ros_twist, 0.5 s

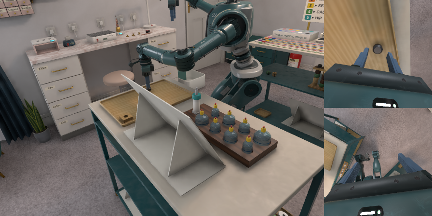R 389 -235 337, 0 0 -100, 0 -100 0, 110. L 501 251 50, 0 0 -100, 22 -98 0, 52. Base. Camera 185 1397 558, 18 -85 -50, -98 -16 -9

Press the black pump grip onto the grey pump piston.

right_twist: {linear: {x: 0.000, y: 0.000, z: 0.000}, angular: {x: 0.00, y: 0.00, z: 0.00}}
right_gripper: {position: 0.110}
left_twist: {linear: {x: 0.001, y: 0.001, z: -0.055}, angular: {x: 0.00, y: 0.00, z: 0.00}}
left_gripper: {position: 0.052}
cmd_vel: {linear: {x: 0.000, y: 0.000}, angular: {z: 0.000}}
